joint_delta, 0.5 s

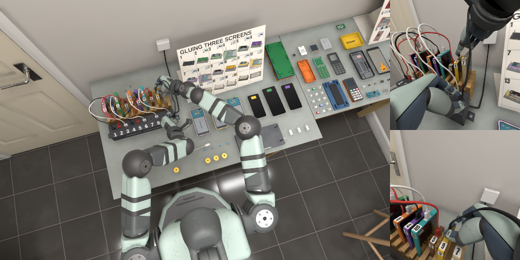R joints 106 13 58 62 20 -9 -10, 691 13 174, 0 63 -78, 100 0 0, 1, tips 13 29 104, 14 49 105, 6 38 54, -8 36 49. L joints 117 -11 49 96 63 27 80, 567 -30 111, 49 -44 -76, -67 -74 0, 5, tips 12 -27 105, 14 -50 106, 6 -38 53, -8 -36 47. Torso joints 696. Base. Camera 185 6 1253, 25 -10 -96, -28 -96 2

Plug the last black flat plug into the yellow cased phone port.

R500500500500500500500499t501506498i501495498m500500499r500500500 L497497499493498499497495t501489497i502512496m500500500r500500500 B500500500
